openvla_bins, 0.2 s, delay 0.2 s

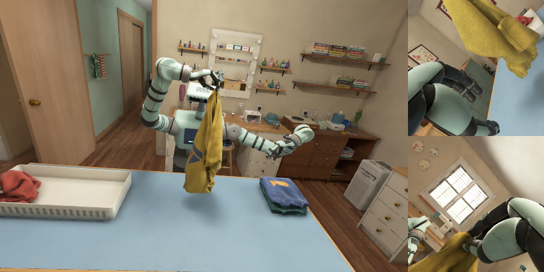R 45 -187 738, 61 70 37, 79 -59 -19, 0, tips 15 36 103, 18 48 106, 4 42 104. L 336 103 901, -48 86 17, 76 31 58, 39, tips 13 -14 105, 18 -66 105, 3 -65 105. Base. Camera 1514, 11 -91 -41

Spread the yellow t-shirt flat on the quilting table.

133 86 107 128 128 128 0 128 128 128 128 128 128 128 128 128 127 128 128 128 128 128 124 128 128 128 128 128 128 128 128 128 128 128 128
